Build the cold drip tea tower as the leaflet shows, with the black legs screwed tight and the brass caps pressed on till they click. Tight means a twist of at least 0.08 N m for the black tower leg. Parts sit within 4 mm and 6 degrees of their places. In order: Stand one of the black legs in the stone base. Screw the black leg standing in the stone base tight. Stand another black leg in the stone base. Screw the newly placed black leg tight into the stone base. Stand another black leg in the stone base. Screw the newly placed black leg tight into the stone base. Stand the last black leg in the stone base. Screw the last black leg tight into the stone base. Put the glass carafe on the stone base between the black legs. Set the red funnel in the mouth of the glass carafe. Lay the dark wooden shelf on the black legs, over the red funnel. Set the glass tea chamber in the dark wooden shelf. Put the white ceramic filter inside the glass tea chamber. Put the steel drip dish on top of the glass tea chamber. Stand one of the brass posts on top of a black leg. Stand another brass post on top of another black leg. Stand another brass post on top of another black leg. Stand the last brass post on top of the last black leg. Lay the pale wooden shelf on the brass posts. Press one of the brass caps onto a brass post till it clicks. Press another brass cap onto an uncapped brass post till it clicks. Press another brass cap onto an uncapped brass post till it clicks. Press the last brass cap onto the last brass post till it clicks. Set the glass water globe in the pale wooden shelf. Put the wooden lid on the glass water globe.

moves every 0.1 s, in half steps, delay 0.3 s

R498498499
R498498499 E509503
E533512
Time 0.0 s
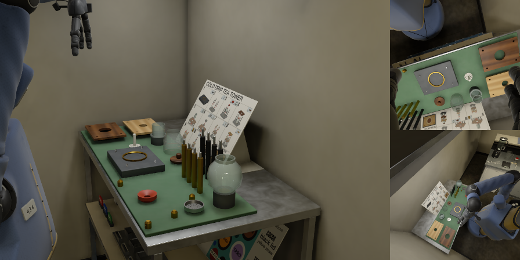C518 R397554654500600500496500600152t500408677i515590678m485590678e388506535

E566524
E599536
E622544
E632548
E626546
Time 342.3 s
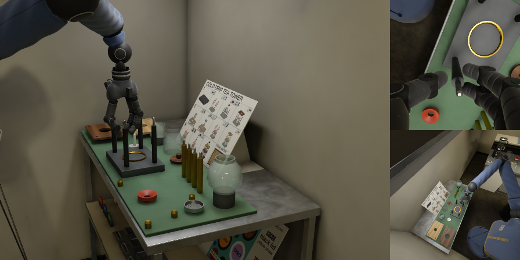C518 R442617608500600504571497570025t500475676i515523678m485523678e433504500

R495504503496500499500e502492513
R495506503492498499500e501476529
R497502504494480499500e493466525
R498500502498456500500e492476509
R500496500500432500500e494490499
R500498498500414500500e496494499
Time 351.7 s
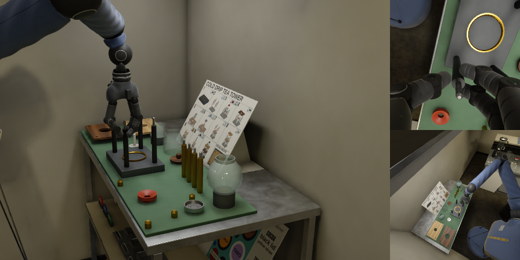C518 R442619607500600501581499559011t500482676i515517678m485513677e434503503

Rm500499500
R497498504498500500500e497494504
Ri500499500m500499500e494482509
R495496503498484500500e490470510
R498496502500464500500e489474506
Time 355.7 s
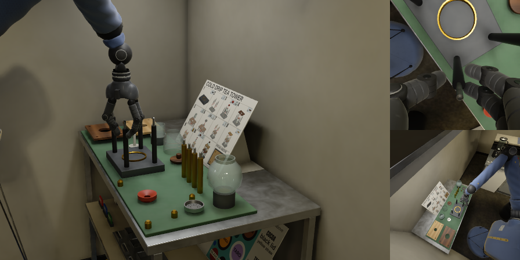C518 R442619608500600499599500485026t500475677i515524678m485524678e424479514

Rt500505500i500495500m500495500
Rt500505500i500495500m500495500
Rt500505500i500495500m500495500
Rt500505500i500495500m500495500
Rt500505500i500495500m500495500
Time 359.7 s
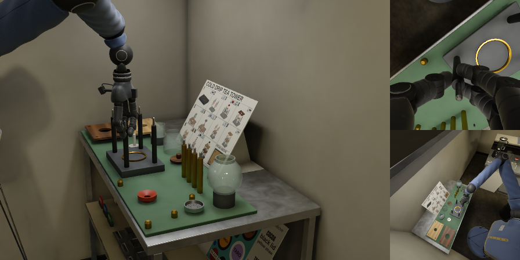C518 R442619607500600499544500590003t500487676i515511677m485512678e434500505

R499498504500536500500
hold
hold
R498498502500500500500
Ri500493497m500489495
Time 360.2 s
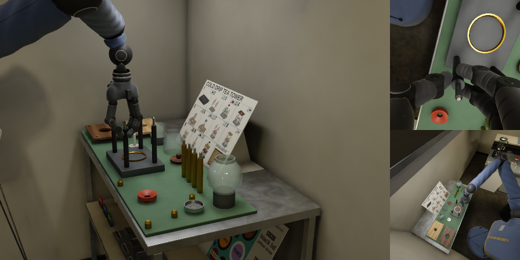C518 R442619608500600499580500560003t500486676i515511677m485512678e435502505

hold
hold
hold
R498498502500500500500
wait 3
Rt500509496i500495498m500493497
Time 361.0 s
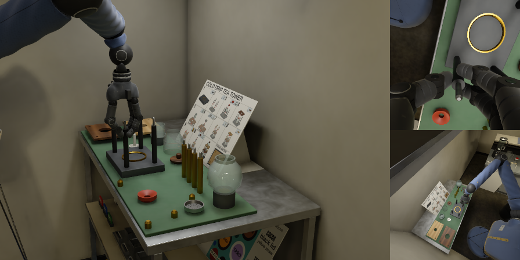C518 R442619608500600499581501559004t500486677i515512677m485513678e435502505

Rt500501500i500499500m500499500
Rt500499500i500501500m500501500
Rt500498500i500503500m500502500
Rt500497500i500504500m500504500
Rt500494500i500507500m500507500
Rt500490500i500511501m500510500
Rt500493500
Ri500505500m500504500
Ri500501500
R498496502
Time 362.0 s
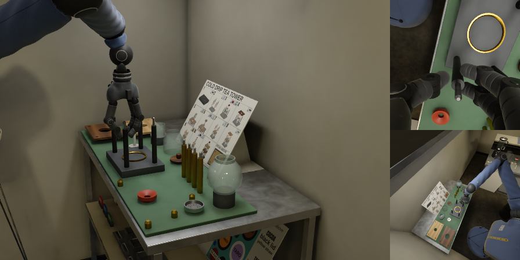C518 R442619608500600499581501559021t500477677i515521678m485522678e435502505

R498496502500498498500
R500496500502490498500
R500496500500474500500
R500498500500452500500
R500498502500426500500e496494497
R500498500500410500500e494490497
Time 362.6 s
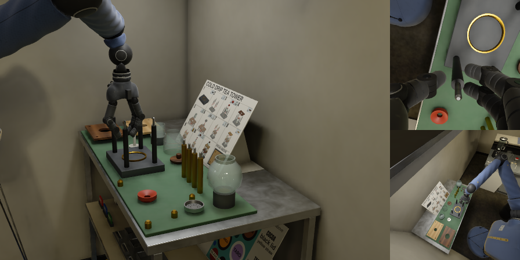C518 R442619608500600500577500564026t500475677i515523678m485524678e434502504

R500496500500406498500e494492497
R500498500500404498500e496494497
R500496500498402500500e496494501
R502496502498404500500e495494503
R501498504500404500500e496492501
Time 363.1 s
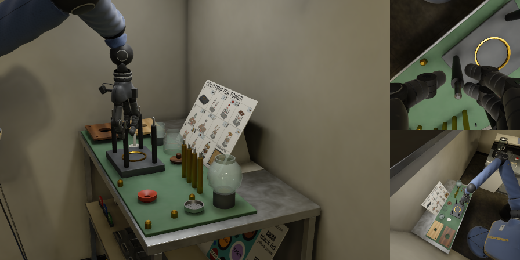C518 R443619607501600501513499599026t500475677i515523678m485524678e433499504

R501498504500404500500e498490502
R499498504500404500500e499492504
R499496506500404498500e497494504
R499496506500404498500e495492503
R499498504500404500500e495492503
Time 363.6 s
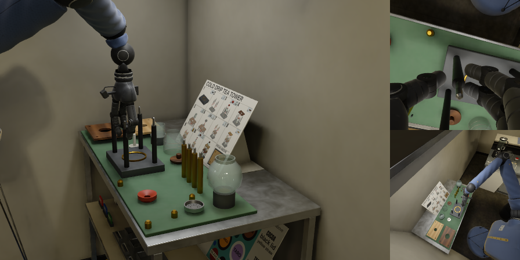C518 R443619607500600500429500571026t500475677i515523678m485524678e432496506

R499498504500404500500e497492504
R497498504500404500500e497492504
R495496503500404498500e497490506
R495496503500404498500e495490505
R495496505500404500500e495490505
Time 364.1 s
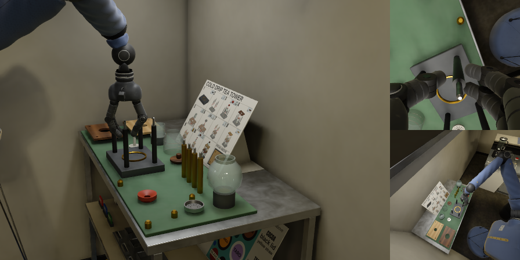C518 R443619608500600501401500487026t500475677i515523678m485524678e431492508

R495498505500404500500e495492505
R495498503500404498500e495492505
R496498501500404498500e495492503
R493496503500404500500e495492503
R493496503500412500500e495492503
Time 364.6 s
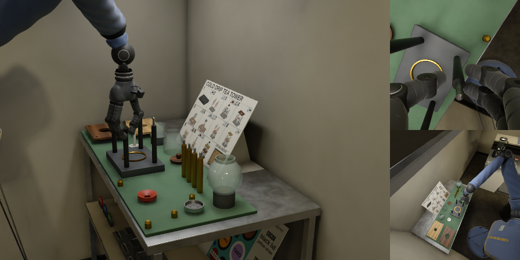C518 R443619609500600500449500414026t500475677i515523678m485524678e429488510

R496498501500430500500e496494501
R496498499500452500500
R496498501500478500500
hold
hold
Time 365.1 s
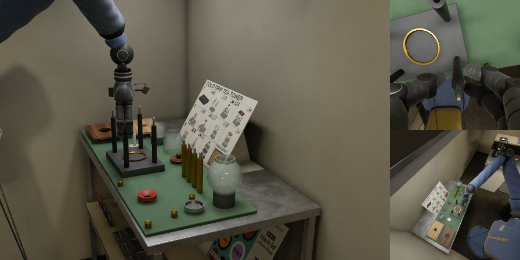C518 R443619609500600500523500403026t500475677i515523678m485524678e428485511

Rt500503500i500498500m500498500
Rt500506500i500495500m500496500
R498496500m500496500
Rt500506500i500495500m500496500
Rt500506500i500495500m500496500
Rt500506500i500495500m500496500
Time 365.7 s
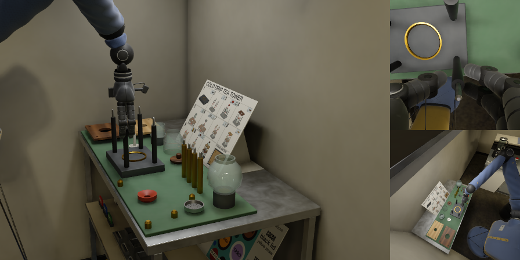C518 R443619609500600500529500404020t500479677i515521678m485522678e428485511

Rt500501500i500495500m500496500
Ri500495500m500495500
Ri500495500
Rt500502499i500499500m500501500
Rt500510496i500495498m500496498
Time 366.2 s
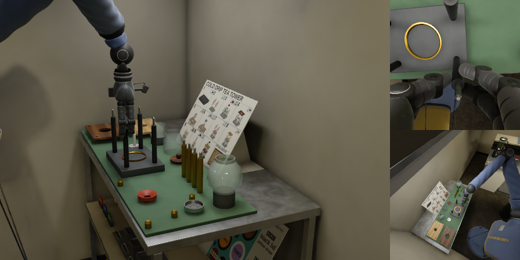C518 R443619609500600500529500404008t500484677i515514678m485516678e428485511

Rt500519492i500489495m500489495
Rt500521490i500486493m500486494
Rt500519491i500488494
Rt500520490i500488494m500485494
Rt500522489i500487494m500483493
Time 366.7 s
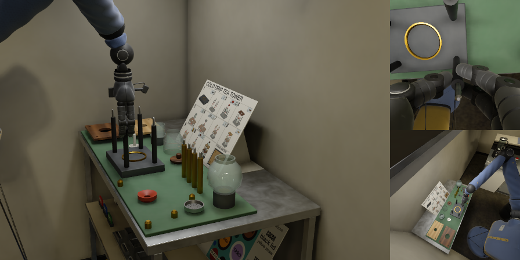C518 R443619609500600500529500404003t500487676i515509677m485514677e428485511

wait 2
R498496500498506498500
R498496502500516500500
R498496502500526500500
R498496500500534500500
R498496500500540500500
R498496500500542500500e503506496
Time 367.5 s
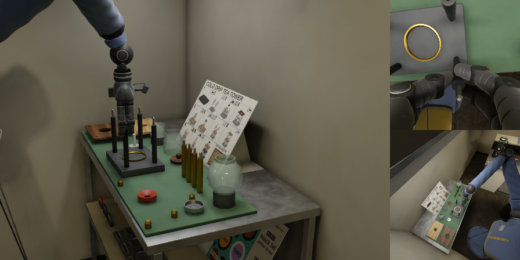C518 R443619609500600500521500402001t500487676i515508676m485514677e428486511

R498496500500540500500
R498496502498540500500
R498496500498542500500
R498496502500540500500
R498496500500540500500
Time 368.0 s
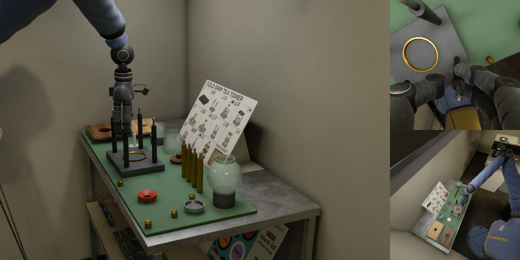C518 R443619609500600500484500401001t500487676i515508676m485514677e429487511

R498496500500540500500e501506494
R498496502500540498500e499506494
R498496500500542498500e501508492
R498496500500542500500e503510492
R498496500500540500500i500489495m500483492e505510495
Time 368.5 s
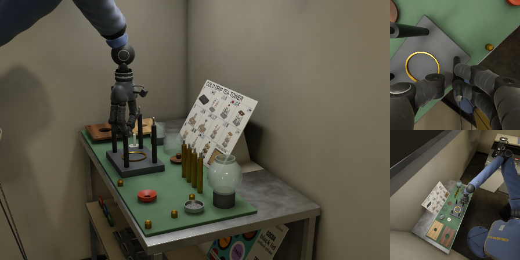C518 R443619608500600500449500414001t500487676i515508676m485514677e430489510

R498496500500540500500e503510492
R498496502500540500500e503510492
R498496502500540500500e503510494
R498496502500540500500e503510494
R496496501500540500500e503510494
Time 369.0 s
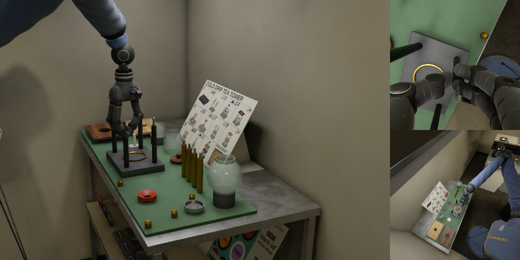C518 R443619608500600500420500440001t500487676i515508676m485514677e430491509

R496496501500540500500e503510492
R498496502500540500500e503508492
R498496502500540500500
R496496501500540500500
R496496501500540500500
